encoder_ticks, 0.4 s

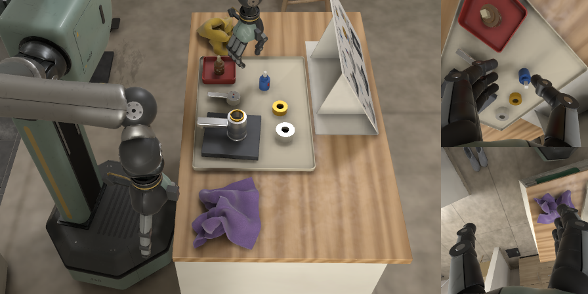R joints -12 135 11 95 -80 43 18, 453 -497 314, 0 0 -100, 0 100 0, 126, tips 0 -75 145, 23 74 147, 0 74 147, -23 74 147. L joints 122 37 -127 107 -67 20 21, 519 222 126, -1 0 -100, 71 71 -1, 53, tips 0 36 145, 23 -35 146, 0 -35 147, -23 -34 146. Torso joints 731. Base. Camera 724 -1008 1301, -14 58 -80, 98 21 -2
1910,3579,2174,3128,1142,2533,2258,126,0,-75,145,23,74,147,0,74,147,-23,74,147,3438,2465,606,3269,1285,2272,2290,53,0,36,145,23,-35,146,0,-35,147,-23,-34,146,731,0,0,2048

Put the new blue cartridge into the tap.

1913,3581,2174,3128,1139,2535,2256,126,0,-75,145,23,74,147,0,74,147,-23,74,147,3379,2388,607,3104,1296,2297,2087,54,0,37,145,23,-35,146,0,-35,147,-23,-35,146,729,0,0,2048
